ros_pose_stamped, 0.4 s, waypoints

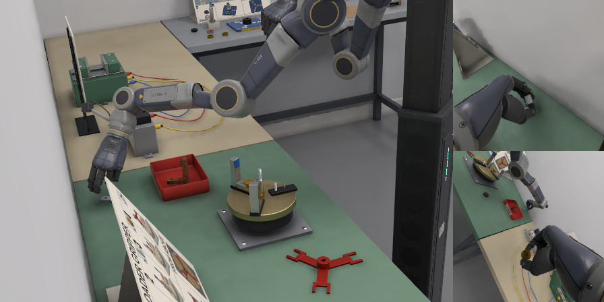R 398 -91 1123, 28 9 -96, 15 98 14, 10, tips 15 29 124, 15 63 126, 7 45 62, -10 43 56, -22 42 51. L 578 544 899, 31 16 -94, 45 -89 0, 14, tips 15 -31 124, 24 -60 125, 7 -61 125, -10 -40 59, -21 -40 53. Base. Camera -553 1504 1673, 53 -73 -44, -83 -56 -8
right_pose: {position: {x: 0.3983, y: -0.0908, z: 1.1231}, orientation: {x: 0.084, y: 0.985, z: 0.059, w: 0.137}}
right_gripper: {position: 0.0098}
right_thumb: {thumb_x: 0.0149, thumb_y: 0.0293, thumb_z: 0.1243}
right_index: {index_x: 0.0151, index_y: 0.0634, index_z: 0.1255}
right_middle: {middle_x: 0.0068, middle_y: 0.0448, middle_z: 0.0623}
right_ring: {ring_x: -0.0100, ring_y: 0.0432, ring_z: 0.0557}
right_little: {little_x: -0.0219, little_y: 0.0418, little_z: 0.0507}
left_pose: {position: {x: 0.5776, y: 0.5435, z: 0.8988}, orientation: {x: -0.958, y: -0.229, z: -0.170, w: 0.040}}
left_gripper: {position: 0.0145}
left_thumb: {thumb_x: 0.0152, thumb_y: -0.0309, thumb_z: 0.1242}
left_index: {index_x: 0.0242, index_y: -0.0603, index_z: 0.1250}
left_middle: {middle_x: 0.0071, middle_y: -0.0605, middle_z: 0.1254}
left_ring: {ring_x: -0.0099, ring_y: -0.0400, ring_z: 0.0589}
left_little: {little_x: -0.0214, little_y: -0.0402, little_z: 0.0532}
base: {forward: 0.0000, left: 0.0000, turn_left: 0.000}

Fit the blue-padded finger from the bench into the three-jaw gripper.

right_pose: {position: {x: 0.3983, y: -0.0907, z: 1.1232}, orientation: {x: 0.084, y: 0.985, z: 0.059, w: 0.137}}
right_gripper: {position: 0.0000}
right_thumb: {thumb_x: 0.0150, thumb_y: 0.0391, thumb_z: 0.1216}
right_index: {index_x: 0.0170, index_y: 0.0542, index_z: 0.1228}
right_middle: {middle_x: 0.0068, middle_y: 0.0448, middle_z: 0.0622}
right_ring: {ring_x: -0.0099, ring_y: 0.0426, ring_z: 0.0559}
right_little: {little_x: -0.0212, little_y: 0.0410, little_z: 0.0515}
left_pose: {position: {x: 0.5763, y: 0.5381, z: 0.9237}, orientation: {x: -0.963, y: -0.203, z: -0.172, w: 0.044}}
left_gripper: {position: 0.0001}
left_thumb: {thumb_x: 0.0171, thumb_y: -0.0511, thumb_z: 0.1166}
left_index: {index_x: 0.0223, index_y: -0.0500, index_z: 0.1214}
left_middle: {middle_x: 0.0060, middle_y: -0.0490, middle_z: 0.1205}
left_ring: {ring_x: -0.0099, ring_y: -0.0409, ring_z: 0.0571}
left_little: {little_x: -0.0215, little_y: -0.0414, little_z: 0.0517}
base: {forward: 0.0001, left: 0.0000, turn_left: 0.000}
